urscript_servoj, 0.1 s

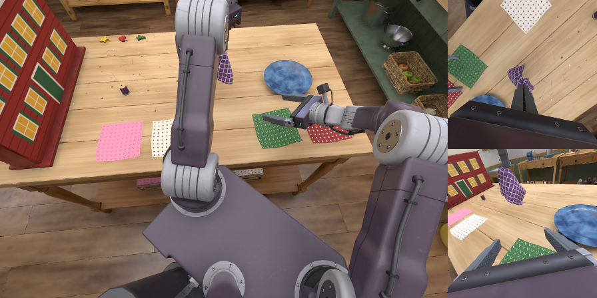R joints -22 54 89 86 51 45, 468 194 93, 3 85 -53, 100 -3 0, 110. L joints 32 45 46 0 88 -42, 471 444 216, 1 1 -100, 18 98 1, 2. Torso joints 607. Camera -9 42 698, 34 28 -90, 64 -77 0
servoj([-0.3783, 0.9500, 1.5456, 1.5084, 0.8946, 0.7852]) # right
rq_move(1) # right
servoj([0.5568, 0.7900, 0.8068, -0.0010, 1.5328, -0.7338]) # left
rq_move(251) # left
set_torso([0.607])

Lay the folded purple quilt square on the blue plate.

servoj([-0.3809, 0.9459, 1.5540, 1.5191, 0.8872, 0.7818]) # right
rq_move(10) # right
servoj([0.5572, 0.7901, 0.8070, -0.0007, 1.5338, -0.7254]) # left
rq_move(255) # left
